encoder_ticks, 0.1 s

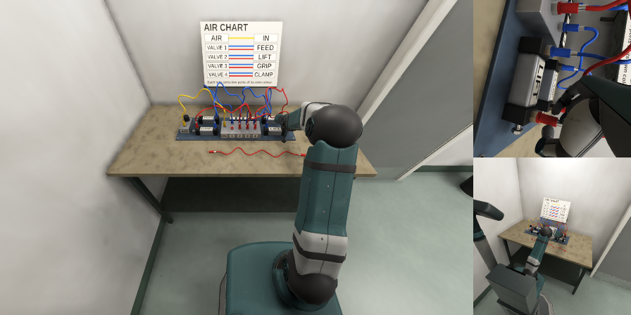R joints 7 34 96 -9 -63, 754 -114 923, 47 -60 -65, 79 61 1, 11, tips 17 29 106, 17 66 107, 7 43 74. Torso joints 524. Base. Head 0 49. Camera 17 173 1473, 66 0 -75, -1 -100 0
2133,2437,3136,1944,1336,11,17,29,106,17,66,107,7,43,74,524,0,0,2048,2043,2601

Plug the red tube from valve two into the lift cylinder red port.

2130,2433,3141,1947,1336,11,17,28,106,17,65,107,6,45,77,524,0,0,2048,2043,2601
